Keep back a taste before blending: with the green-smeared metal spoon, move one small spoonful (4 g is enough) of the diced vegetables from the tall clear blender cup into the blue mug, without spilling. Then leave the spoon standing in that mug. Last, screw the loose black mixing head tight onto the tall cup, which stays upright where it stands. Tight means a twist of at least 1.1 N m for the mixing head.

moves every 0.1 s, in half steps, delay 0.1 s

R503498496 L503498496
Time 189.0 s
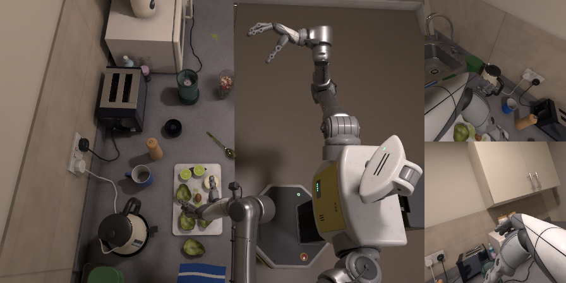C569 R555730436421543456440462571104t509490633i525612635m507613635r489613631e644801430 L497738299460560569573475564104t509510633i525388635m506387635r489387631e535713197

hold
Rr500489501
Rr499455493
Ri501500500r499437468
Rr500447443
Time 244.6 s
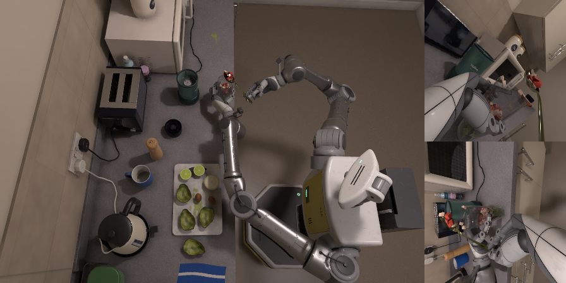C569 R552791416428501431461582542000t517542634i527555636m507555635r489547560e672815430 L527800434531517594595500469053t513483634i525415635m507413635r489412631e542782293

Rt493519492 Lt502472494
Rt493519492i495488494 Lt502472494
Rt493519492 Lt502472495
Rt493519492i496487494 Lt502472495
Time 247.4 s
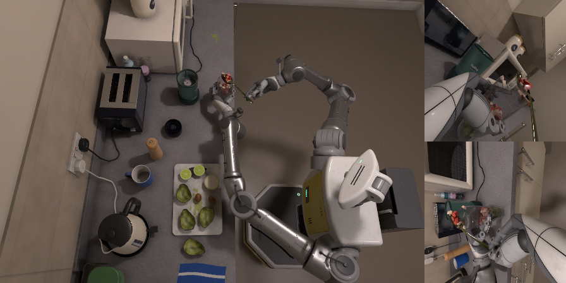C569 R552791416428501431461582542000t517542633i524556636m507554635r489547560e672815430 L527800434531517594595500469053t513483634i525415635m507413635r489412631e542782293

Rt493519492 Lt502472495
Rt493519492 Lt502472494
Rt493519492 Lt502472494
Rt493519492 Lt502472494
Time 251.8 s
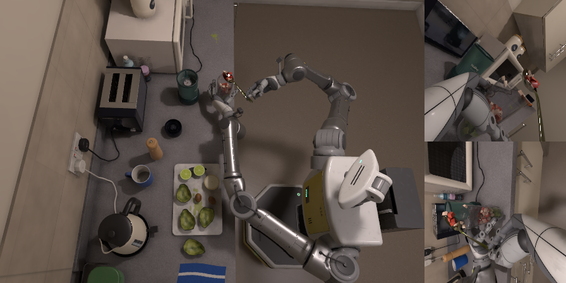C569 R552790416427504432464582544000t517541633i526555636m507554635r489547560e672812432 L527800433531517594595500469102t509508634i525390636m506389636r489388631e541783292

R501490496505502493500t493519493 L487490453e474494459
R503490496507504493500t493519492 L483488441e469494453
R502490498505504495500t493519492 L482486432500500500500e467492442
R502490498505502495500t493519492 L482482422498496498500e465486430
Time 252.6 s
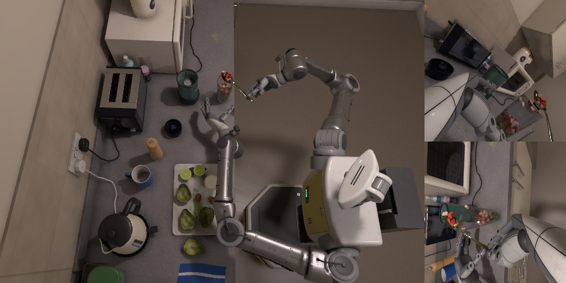C569 R552788416425517436475582551000t517542633i526555636m507554635r489547560e671801437 L520795406523520595597497477104t509510633i525389635m506387635r489387631e528781266

R502494498505502495500t493519493 L488474409489478492500e485476441
R502494498t493519492 L490480434493484495500e491484456
R502494498502502498500t493519492 L495488457495490495500e494484473
Rt493519492 L498492477498494498500
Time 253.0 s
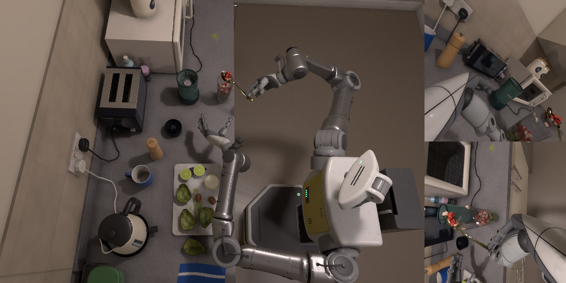C569 R552787416425521437478581554000t517541634i526555636m507554635r489547560e671798438 L516790387509525596599490493104t509510633i525389635m506387635r489387631e524778252

Rt493519492 L502496490
Rt493519492
Rt493519493 L502498498
Rt493519493
Rt493519493
Rt493519492
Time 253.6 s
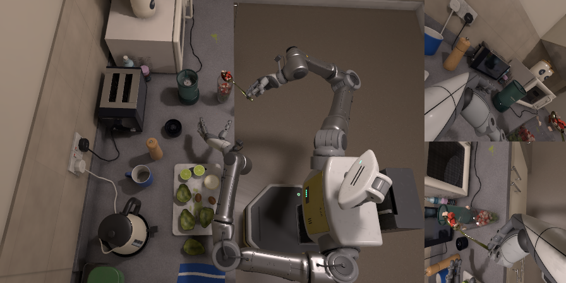C569 R552787416425522438479581554000t517541634i526555636m507554635r489547560e670797439 L515790384507526596599489496104t509510633i525389635m506387635r489387631e524777250

Rt493519492
Rt493519492 L502498500
Rt493519492
Rt493519492
Rt493519493
R503496496t493519493 L501494496
R503488496t493519493e498488502 L501486496e502486500
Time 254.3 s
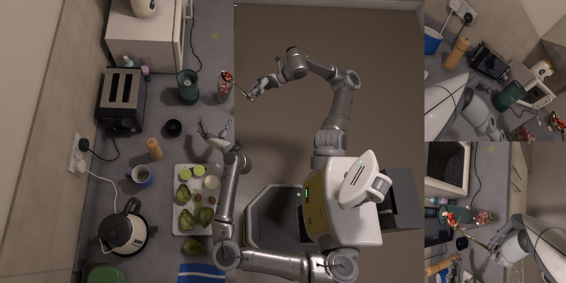C569 R552787416425522438479581554000t517541633i526555636m507554635r489547560e671797439 L515790385507526596599489496104t509510633i525389635m506387635r489387631e524777250

R500474498t493519492e498474502 L503476496e500476502
R502462498t493519492e496464501 L504462499e501466504
R503452496t493519492e495460503 L502452498e501458504
R503452496t493519492e495458503 L502452498e499456504
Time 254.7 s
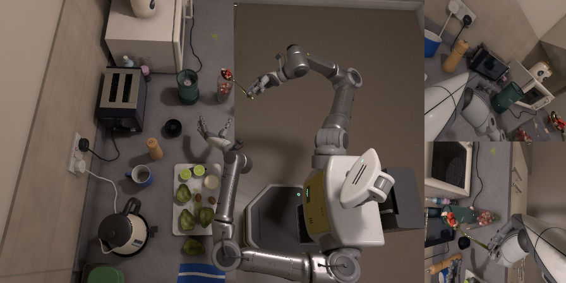C569 R552782416425522438479581554000t517542634i526555636m507555635r489547560e670792439 L515785385507526596599489496104t509510633i525389635m506387635r489387631e524772250

R502460498t493519492e496462501 L503460496e500462502
R502464498t493519493e498466500 L503466496e502466502
R502462498t493519493e498464500 L502462498e501464504
R502460498t493519493e498464500 L502460498e501464504
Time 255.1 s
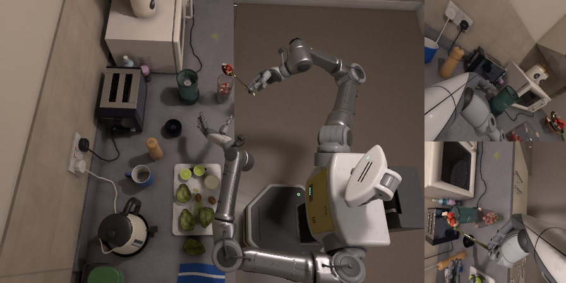C569 R552773416425522438479581554000t517542633i526555636m507555635r489547560e670784439 L515776385507526596599489496104t509510633i525389635m506387635r489387631e524763250

R502458498t493519492e498460502 L502458498e501462504
R503464496t493519492e498466500 L503464496e502464502
R503462496t493519492e498464500 L503462496e500464502
R502458498t493519492e498460502 L502458498e501462504
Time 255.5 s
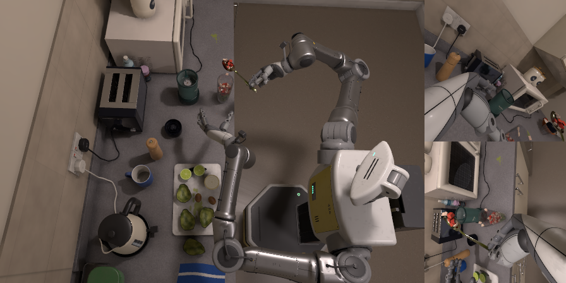C569 R552765416425522438479581554000t517542634i526555636m507555635r489547560e670776439 L515768385507526596599489496104t509510633i525389635m506387635r489387631e524755250

R502462498t493519492e498464502 L502464498e501466504
R503464496t493519493e496468501 L502464498e501466504
R503466496t493519493e498470500 L503466496e502468502
R502462498t493519493e498466500 L503462496e502466502
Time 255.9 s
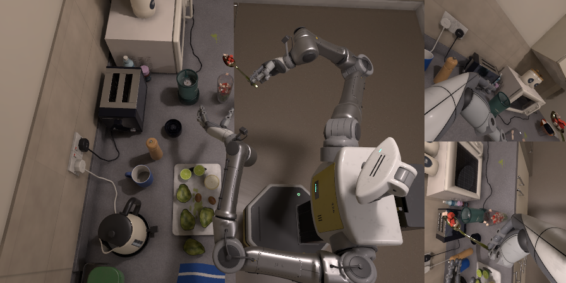C569 R552757416425522438479581554000t517542633i526555636m507555635r489547560e670768439 L515760385507526596599489496104t509510633i525389635m506387635r489387631e524747250

R502460498t493519492e498462500 L503460496e501462504
R503458496t493519492e498460500 L502458498e501460504
R503466496t493519492e500462498 L502466498e501466504
R503478496t493519492e502474498 L502478498e501478504
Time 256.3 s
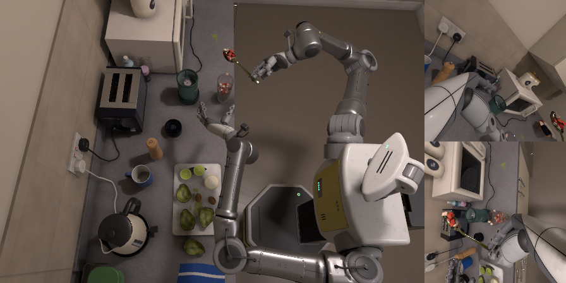C569 R552749416425522438479581554000t517542634i526555636m507555635r489547560e670760439 L515752385507526596599489496104t509510633i525389635m506387635r489387631e524739250

Rt493519492e500490498
Rt493519492
R502496498t493519493
Rt493519493
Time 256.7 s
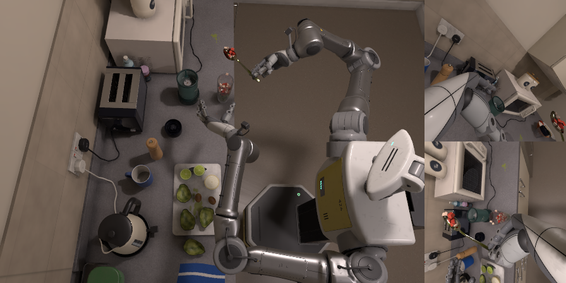C569 R552747416425522438479581554000t517542633i526555636m507555635r489547560e671757438 L515750385507526596599489496104t509510633i525389635m506387635r489387631e524736250

Rt493519493
R503498496t493519492 L503496492
R499500494500498500500t493519492 L503494478498498500500
R496502489t493519492 L506490460
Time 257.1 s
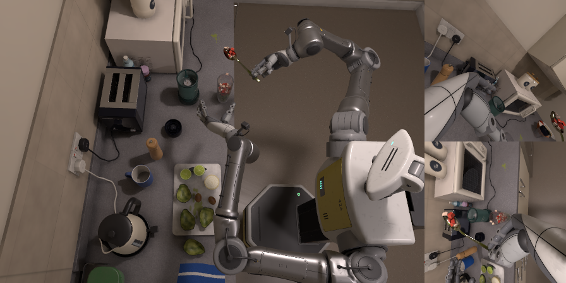C569 R552747416425522438479581554000t517542634i526555636m507555635r489547560e671757438 L515750384506526596599489496104t509510633i525389635m506387635r489387631e524736250

R493506483500496500500t493519492 L508486436498496498500
R492510476t493519492 L508482414498494498500
R486514471500494498500t493519492 L511478392496492497500
R483518467500492498500t493519493 L513476381495492495500
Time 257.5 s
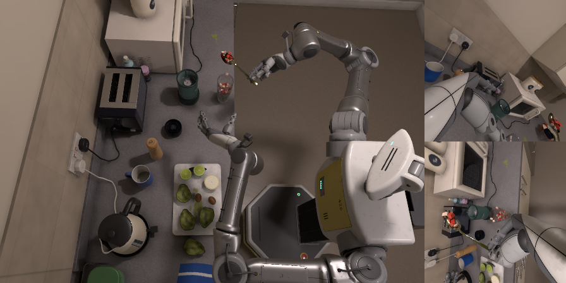C569 R549749412427522436478582553000t517542633i526555636m507555635r489547560e669757439 L516747369503527596599487501104t509510633i525389635m506387635r489387631e523735239

R479520464500492500500t493519493 L513476379495492495500
R476524458500492500500t493519492m499494496 L513476379497492495500e515470395
R473528451500492498500t493519492 L512474376497492495500e525462391
R470530447500492498500t493519492 L512476376495492495500
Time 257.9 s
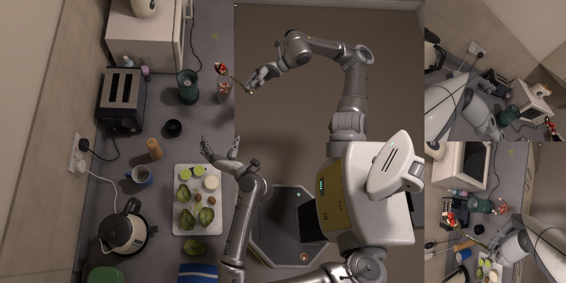C569 R544755404431523431475582552000t517542633i526555636m507555635r489547560e664756442 L518742343497530595598484508104t509510633i525389635m506387635r489387631e525730217

R468530444500494498500t493519493 L512476376495492495500
R469530442500494500500t493519493m500493497 L512476376495492495500
R467530438500496500500t493519493 L514474375496492497500
R469528438500498498500t493519492m500494497e440462521 L514474377496492497500e581460385
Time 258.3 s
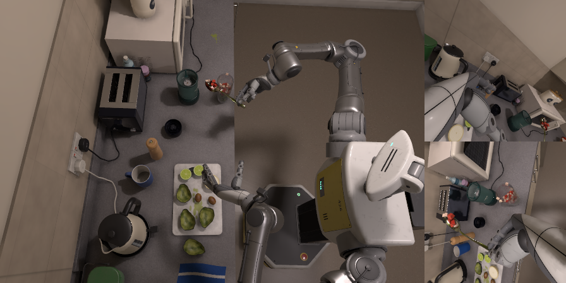C569 R537762392435523428473582550000t517542634i526555636m507555635r489547560e655754445 L519737317492534594597481515104t509510633i525389635m506387635r489387631e534723193

R469528438t493519492 L512476376495490495500e595454386
R469528438500502498500t493519492 L512476376495490495500
R470526436500504498500t493519492 L514476377497492495500
R470524434500504498500t493519492 L513474381497494495500
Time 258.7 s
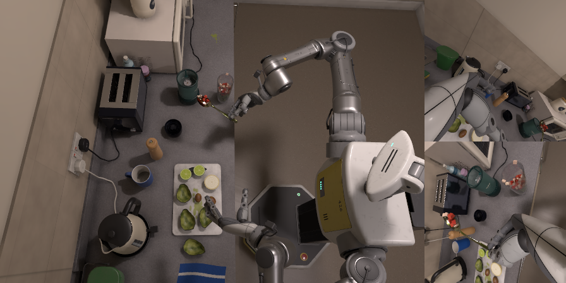C569 R529769378435523428475583550000t517542633i526555636m507555635r489547560e641746450 L521733291485537592595480523104t509510633i525389635m506387635r489387631e554714168

R472524437500506498500t493519492e402490505 L511478392497494495500
R471524439500506498500t493519493e398532494 L508480410496494497500
R469524438500506498500t493519493 L506486438
R467526438500506498500t493519493 L502490462498498500500
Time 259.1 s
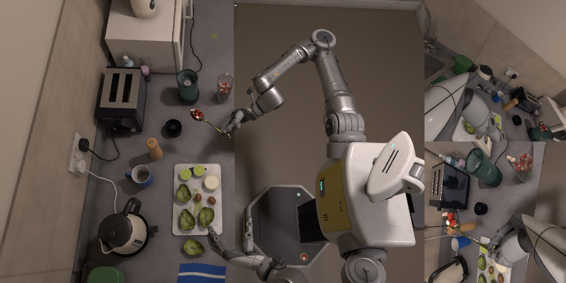C569 R522775365432524430477583550000t517542633i526555636m507555635r489547560e621745450 L523729270482540590593478529104t509510633i525389635m506387635r489387631e581707152

R465524438500506498500t493519492m499495497
R463522439500506498500t493519492 L501498494
R461522441500506498500t493519492
R461520441500506500500t493519492m499494497 L504498499
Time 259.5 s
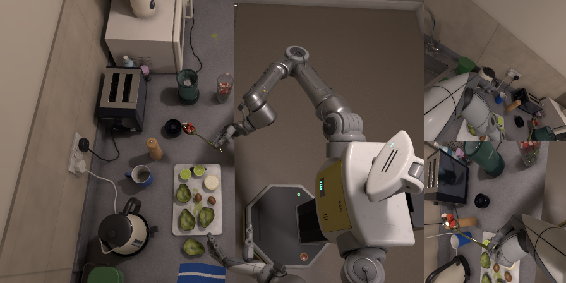C569 R514780352430524433481584551000t517542633i526555636m507555635r489547560e599762443 L522728266481540590593478530104t509510633i525389635m506387635r489387631e588706149

R460518443500506500500t493519493
R458518447498506498500t493519493
R454518448498506498500t493519493
R449518449500506498500t493519492
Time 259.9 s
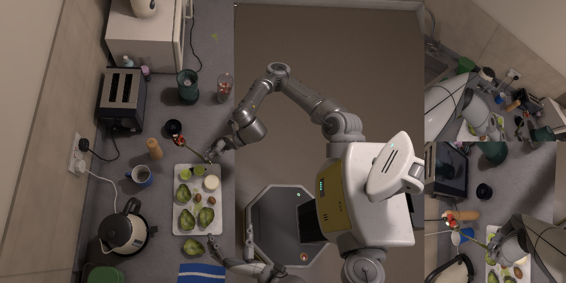C569 R504785340427524436484585551000t517542634i526555636m507555635r489547560e583774432 L523728266481540590593478529104t509510633i525389635m506387635r489387631e589705149

R449518453500506498500t493519492
R447516453498506498500t493519492
R446516455498506500500t493519492
R446514455498506500500t493519492
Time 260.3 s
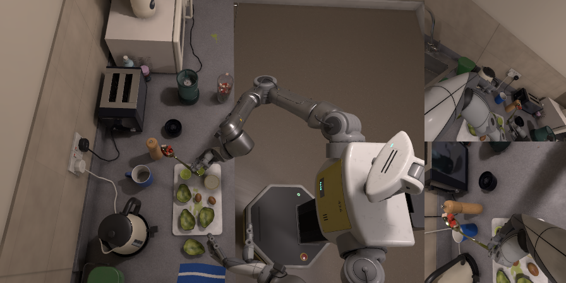C569 R492789330425525439487585551000t517542633i526555636m507555635r489547560e570780419 L523728266481540590593478529104t509510633i525389635m506387635r489387631e589705149

R446516455498506498500t493519492
R446516455498506498500t493519492
R446514457t493519492
R450514460498504500500t493519492
